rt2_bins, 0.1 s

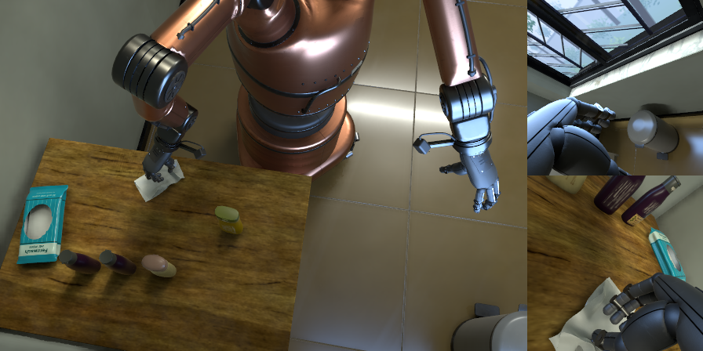R 114 -519 36, 0 4 -100, 5 -100 -4, 18, tips 13 24 104, 17 54 105, 3 54 105, -11 53 102. L 607 -63 292, 0 0 -100, -100 0 0, 81, tips 13 10 103, 18 -89 104, 3 -89 105, -11 -90 102. Camera 628 -536 1131, -30 19 -93, 58 81 -2

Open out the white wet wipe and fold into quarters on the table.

0 128 128 125 128 128 128 213 128 129 128 128 128 128 128 128 128 128 128 128 128 128 128 128 128 128 0 128 128 128 128 128 128 128 128 128 128 128 128
